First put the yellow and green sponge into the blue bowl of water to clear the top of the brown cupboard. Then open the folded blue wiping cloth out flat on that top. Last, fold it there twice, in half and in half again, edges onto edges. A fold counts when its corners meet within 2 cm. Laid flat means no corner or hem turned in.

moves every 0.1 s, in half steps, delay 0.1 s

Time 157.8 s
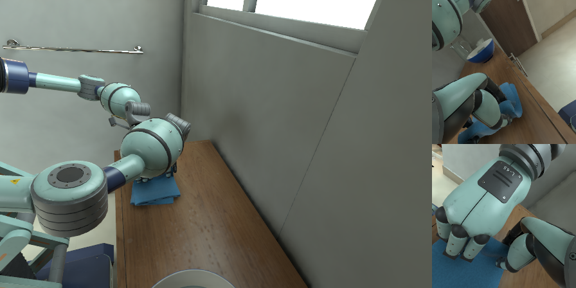C533 R474629395508598481463521591011t515532625i521558626m504557626r487551622e452570307 L456627385503600492462509592014t515468624i521439626m504439626r487440622e382585463

L497498499500500500500t503475490i499515494m501508496
R497496497 L497496499t503480492i499513495m500507497r500503499
R500484494503500501500 L498484494496500499500t502483494i499511496m500506498
R502470487508500504500 L499470490490500495500t502485495i500510497m500505498r500503499
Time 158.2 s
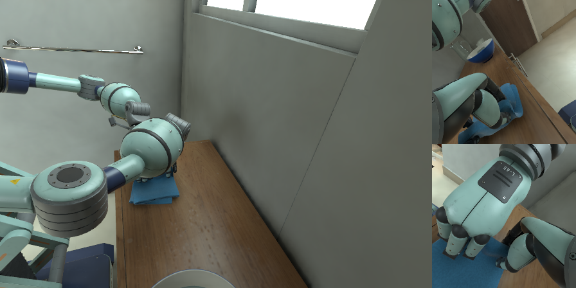C533 R474629395508598481463521591011t515532625i521558626m504557626r487551622e452570307 L456626385503600492463509592009t515464623i520440625m504440625r487443622e382585463

R505454475514500506500 L503458482480500492500t502488496i500509497m500505498
R509446463521500508500 L508450472471500488500t502490497i500508497m500505498
R514442453526500510500 L511446463467500488500t501492498i500507498e502526487
R518444446526500510500 L515446455466500486500t501493498m500504498e507526481
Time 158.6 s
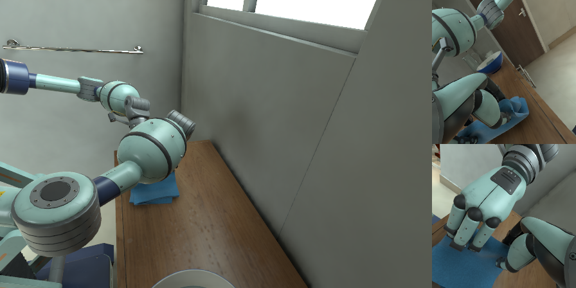C533 R476619390503600493462508592011t515532625i521558626m504557626r487551622e453569299 L458617380510596475464526589010t515464623i521439626m504439626r487444622e381587463

R521448441526500510500 L517450448465500484500t501493498i500507498
R522452438526500510500e494508456 L517456448463500484500t501494499i499506498m501504499
R519460441525500511500 L516464451464500486500
R517466448525500511500 L513470456466500486500t500495499
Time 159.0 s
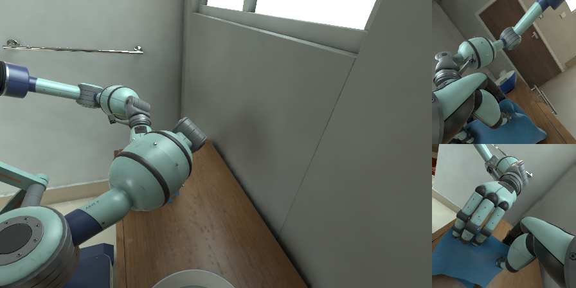C533 R481609378496599513462487592011t515532625i521559626m504558626r487551622e451571284 L462607369519585452468552579010t515465624i521439626m504439626r487444622e381593460

R512478460523500512500 L508480466469500487500
R508486472520500508500 L505488477472498490500t500496499i500505499m500503499
R503492484512500505500 L502494487483498493500t500497499i500504499
Lt500498500m500502499r501502499
